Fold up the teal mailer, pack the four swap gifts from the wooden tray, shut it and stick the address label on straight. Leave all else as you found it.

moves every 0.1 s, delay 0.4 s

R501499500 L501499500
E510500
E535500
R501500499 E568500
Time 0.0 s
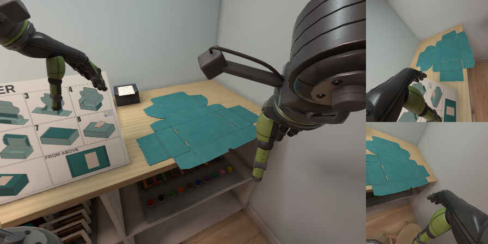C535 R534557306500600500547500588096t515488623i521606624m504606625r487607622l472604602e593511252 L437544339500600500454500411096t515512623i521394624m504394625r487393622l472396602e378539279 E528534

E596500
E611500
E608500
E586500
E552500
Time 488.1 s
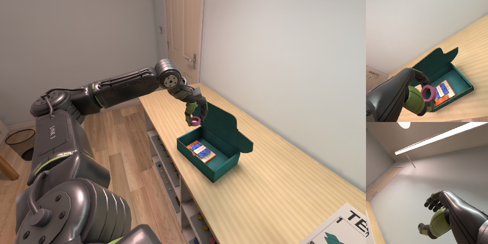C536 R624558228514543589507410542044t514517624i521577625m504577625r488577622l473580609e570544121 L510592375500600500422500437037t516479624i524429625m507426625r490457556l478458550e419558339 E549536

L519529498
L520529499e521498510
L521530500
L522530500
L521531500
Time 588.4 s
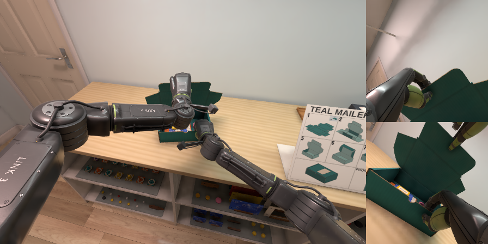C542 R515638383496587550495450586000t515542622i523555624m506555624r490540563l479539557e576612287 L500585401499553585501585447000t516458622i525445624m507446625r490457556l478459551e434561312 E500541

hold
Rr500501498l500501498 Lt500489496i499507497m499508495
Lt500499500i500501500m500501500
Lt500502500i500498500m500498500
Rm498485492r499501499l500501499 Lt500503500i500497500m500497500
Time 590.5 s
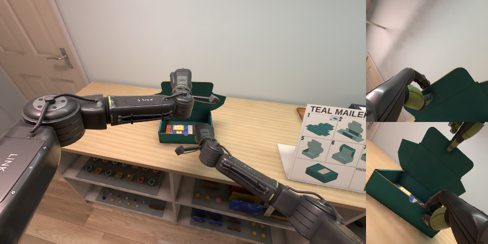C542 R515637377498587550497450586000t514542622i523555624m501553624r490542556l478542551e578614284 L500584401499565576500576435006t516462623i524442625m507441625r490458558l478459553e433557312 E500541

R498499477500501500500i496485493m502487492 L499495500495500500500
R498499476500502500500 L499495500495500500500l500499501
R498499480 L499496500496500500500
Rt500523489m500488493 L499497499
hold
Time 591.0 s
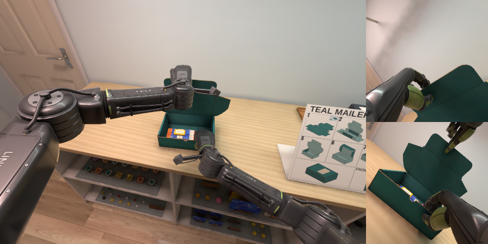C542 R514637368499587550499450587000t516542622i525555624m503552624r490543556l478542551e580616280 L500583402500572569500569428009t515465624i524441625m507441625r490460563l479461556e433554312 E500541

Rm498489494
Rm496490494
L499499499500503500500t500501500i500504500m499505500r500500503l500501502
Rt499523489m499488493 L499499500500507500500
L497499500501506500500i500504500m500505500e492498499
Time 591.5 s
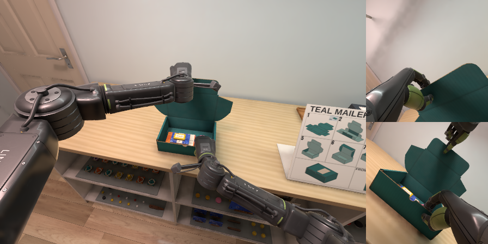C542 R514637359500587550500450587000t517542622i523555624m509553624r490543555l478542550e581619277 L500581402500577564500564423010t515466624i524441625m507441625r490460563l479460557e433552313 E500541

L494499499t500501500i500504500m500505500
L492499499501499500500i500504500
L491500498501497499500i500502500m500501500
L491500498501497499500t501487496i499504498m500504497r500500499l501499499
R499499498 L490500499501497500500t502475490i497509495m499509494r500500497l501499498
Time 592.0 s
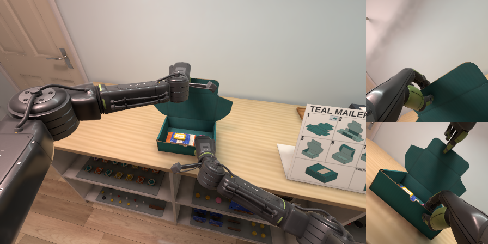C542 R514637359500587550500450587000t516542622i523556624m506553624r490543555l478542550e581618276 L500581402503577564496564424007t515466624i524444625m506445625r490460566l478461559e431552312 E500541

L490500499502497500500t503468486i497512494m498513492l501500497
L490499498502497500500r500500497l500500497
L492499498m497513492r500500497
Lm496514492r500500497l500500498
Lr500500497l501499498
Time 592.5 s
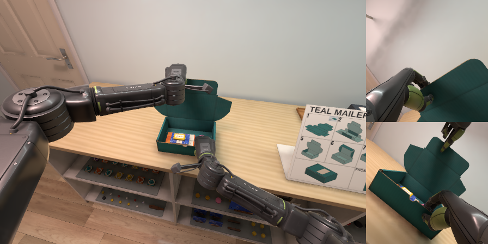C542 R514638360500587550500450587000t516542622i523556625m506553624r490543555l478542550e580619276 L495582402502575566498566425002t516465623i523449624m507448625r490460565l479461558e428553312 E500541

Rt498521490i497484493 Lr500500497l501499498
hold
L498500501503500500500r500499498l500500498
R501500499 L500502502508501500500
R500500500 L500503502510502500500
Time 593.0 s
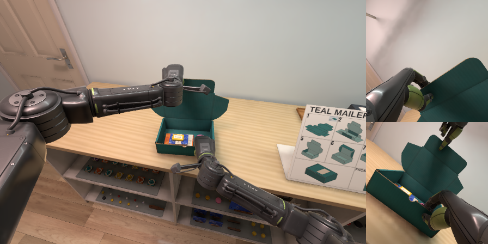C542 R513637360500587550500450587000t516543622i523556625m507554624r490543555l478542550e580619277 L493582402500575567500567425000t516463623i524449624m508449625r490460561l479461555e426553311 E500541

R500500501 L499504501510502500500r499499499l500499499
R500499500 L498504501509501500500e500508500
L498505501508501500500
L498505501507501500500t502473488r500499499l500499500
L498506501507501500500
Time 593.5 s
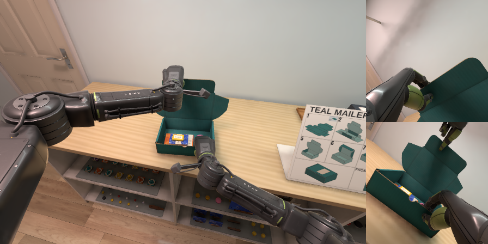C542 R513638360500587550500450587000t516543622i524555625m507554624r490543555l478542550e580619277 L493583402501570571499571430000t516463623i524449624m507449625r490459558l479460552e426556312 E500541

L498506500507501500500
L498507500507501500500
L498507500506501500500
L498507500505501500500
L498507500505500500500
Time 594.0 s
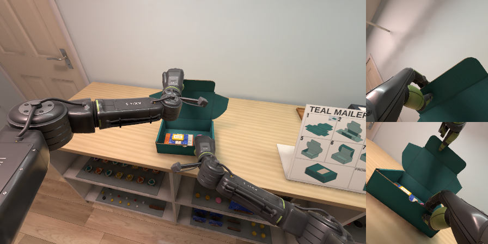C542 R514638360500587550500450587000t516542622i524555625m507554624r490543555l478542550e580619277 L494583403504559581498581441000t516462623i524448624m507449625r490458556l478458551e426560312 E500541

L498507500505500500500
L498507500504500500500
hold
hold
Lt501476489i496512495m498516491
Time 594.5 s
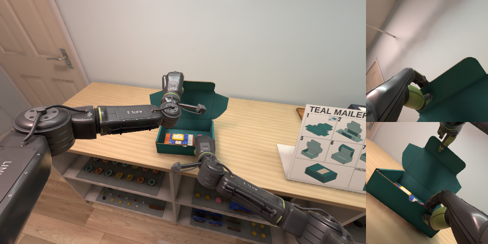C542 R514638360500587550500450587000t516542622i524555625m507554624r490543555l478542550e580619277 L494584403505550586497587450000t516462623i524448624m507448625r490457556l478458551e425564312 E500541

hold
R500499500t499511496i498492497m499493497
R500499501t500499500i500499500m500499500
Rt500498500i500502500m500502500 Li498514494m498516490
Rt500496500i500504500m500504500
Rt499489501i501511500m500512500r500499502l500499501
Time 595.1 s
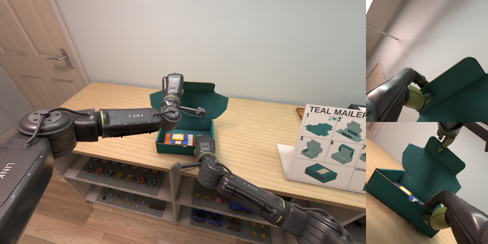C542 R514638360500587550500450587000t516542622i524555625m507554624r490543555l478542550e580619277 L494585403506547588497588453000t516461622i523448624m507448625r490457556l478458551e426565312 E500541

Rt499485501i501513500m500514500r500498506l501498505
Rt499489501i500509500m500509500r500499504l500499504 L498504500
Rm500503500r500497504l501498504
Ri499500500r500499505l500499504
hold
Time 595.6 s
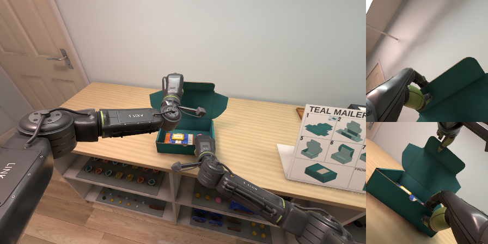C542 R514638361500587550500450587009t516537623i524561625m506560625r490543556l478541551e580618277 L494585404506547588497588453000t515461622i523448624m507448625r490457556l478458551e426565312 E500541

R499494497t500498500i500501500m500501500r500501503l500501503
R499484492r500500502l501500502
R499478490t500497500i500502500m500503500r500500501e504495505
R500479490i499501500 Lt501476489i498512494
R505483491500500501500i499501500m500502500
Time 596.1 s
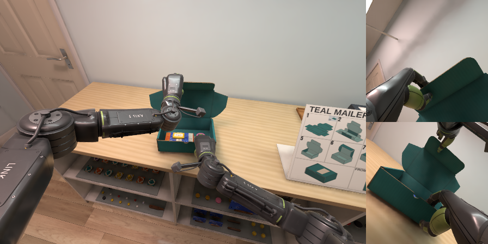C542 R514638361500587550500450587029t515526624i524570625m506569625r490540564l478539558e580618277 L494585403505547588497588453000t515461622i523448624m507448624r490457556l478458551e426565312 E500541

R513487491500500503500
R525491491500500503500t500499500i500499500
R535493490500500504500
R539493489500499504500e540486480
R538493489500499504500
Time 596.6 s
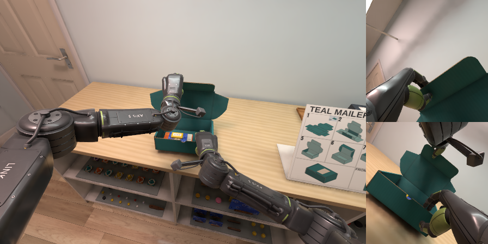C542 R514629357500587550500450587035t515523624i524574625m507572625r490540566l479539560e583617278 L494585403506547588497588453000t515461623i523449624m507448625r490457556l478458551e426565311 E500541

R535490492499500505500t500499500 L499504499503500500500
R531485495499500507500 L499507497509500500500e505510500
R527480497499500508500e528475485 L499510497511501499500
R526476499499500509500 L499511498509501499500
R523474503500500509500t501499500i500501500m500501500 L499510498508500500500
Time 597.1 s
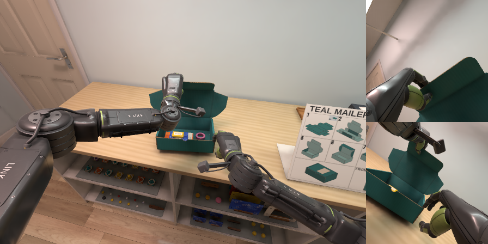C542 R532624351493586550503450587035t515522624i523573625m507573625r490540566l479539560e601611268 L493585404505547588497588453000t515461622i524448624m507448624r490457556l478458551e425565312 E500541

R517475504500500509500 L499511497507500500500
R511474508500500508500 L499510497507500499500
R507474512499500508500 L499510497507500500500
R505475518499500507500 L499511497507500500500
R503475522500500507500 L499511497506500500500
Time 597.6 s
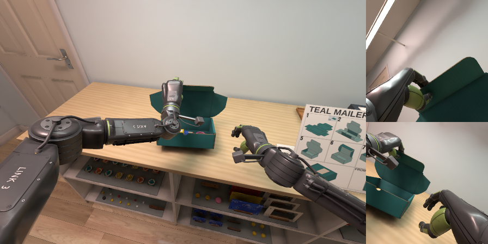C542 R546615350481585549510452587036t514521624i523573625m507573625r490540566l479539560e615598260 L493588403506533594498594467000t515461622i524448624m507448625r490457556l478458551e428571311 E500541

R502475526500499507500 L499509497505500500500
R503474529500500507500e495492521
R502479522500500505500
R500489510
R499496501
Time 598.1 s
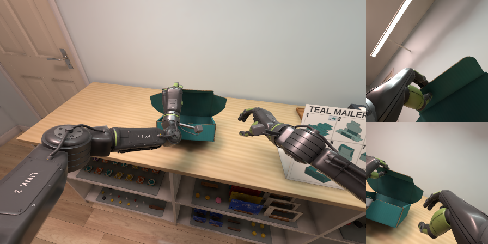C542 R551600359467581548518456588038t515521624i523573625m507574625r490540566l479539560e617592263 L493591402506519598499598481000t515461622i524448624m507448625r490457556l478458551e431576311 E500541

hold
hold
hold
hold
R499500500 Lt501478490i497512495m498517490
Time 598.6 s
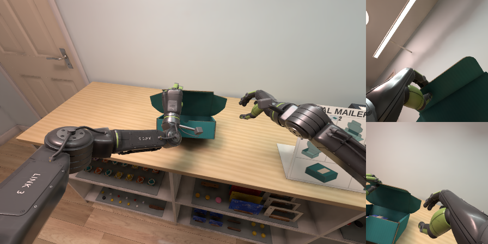C542 R552591368461579547520458588038t515521624i523573625m507574625r490540566l479539560e616589270 L493592401506517598499599483000t515461622i524448624m507448625r490457556l478458551e431577310 E500541

hold
hold
hold
L499499500495500500500
L499496502490500500500
L499494502488500501500
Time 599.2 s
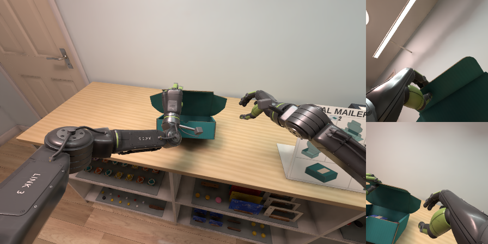C542 R552592368461579547521457588038t515521624i523573625m507574625r490540566l479539560e616589270 L493591401506517598499599483000t515461622i524448624m506448625r490457556l478458551e431577310 E500541

L499495501488500501500e494485502
L499495501490500500500
L499496502491500500500
L499496502491500501500
L499496502491501501500
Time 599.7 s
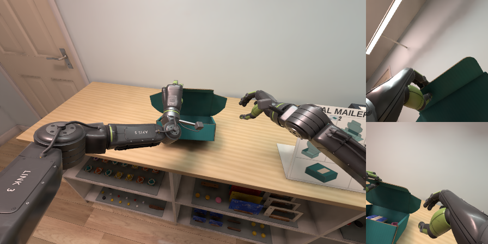C542 R552592368461579547521457588038t515521624i523573625m507574625r490540566l479539560e616589270 L493590402506528596498596472000t515461622i524448624m505448625r490457556l478458551e428574311 E500541

L499497501491501500500
L499497501491500500500
L499497501491500501500
L500497502492500501500
L499497502493500500500
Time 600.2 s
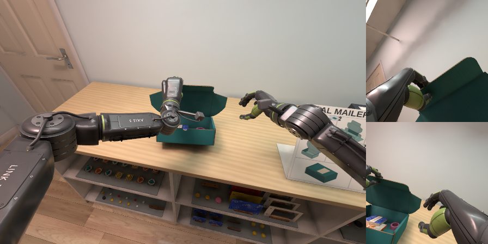C542 R552592368461579547521457588038t515521624i523573625m507574625r490540566l479539560e616589270 L493587403506545589497589455000t515461622i524448624m505448625r490457556l478458551e425567311 E500541

L499497501493500500500
L499497501492500501500e502488501
L499497501493500500500
L499498500494500500500
L499498500496500500500
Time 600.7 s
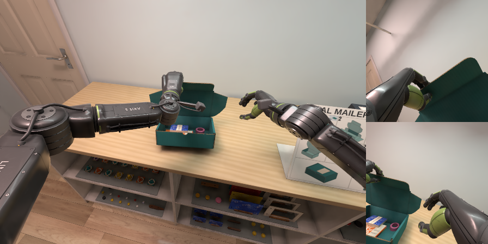C542 R552592368461579547521457588038t515521624i523573625m507574625r490540566l479539560e616589270 L493586404505558582496582442000t515461622i524449624m505448625r490457556l478458551e424562311 E500541

L499497501497500500500
L499497500496500500500
L499497500496500500500
L500498500497500500500
L500498500497500500500
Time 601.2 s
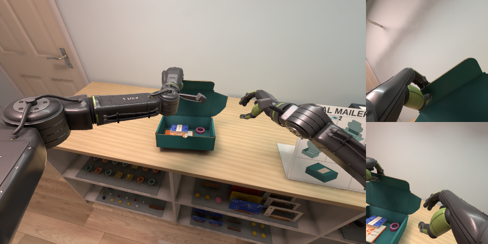C542 R552591368461579547521457588038t515521624i523573625m507574625r490540566l479539560e616589270 L493584404505566575496575435000t515461622i524449624m505449624r490457556l478458551e425557312 E500541

L500498499497500500500
hold
hold
hold
R491512496500499499500 L499499500499500500500
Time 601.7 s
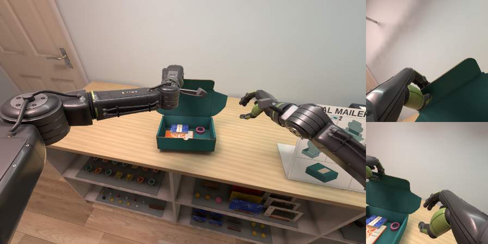C542 R552591368461579547521457588038t515521624i523573625m507574625r490540566l479539560e616589270 L493583405504571570496570429000t515461623i524449624m505449624r490457556l478458551e425555312 E500541

R484525493500499497500 L499499501
R480529492500498496500 L499499502499500500500
R479528492500498496500
R478527492500498496500 L499500501499499500500
R479525491500498496500 L499500501499499500500
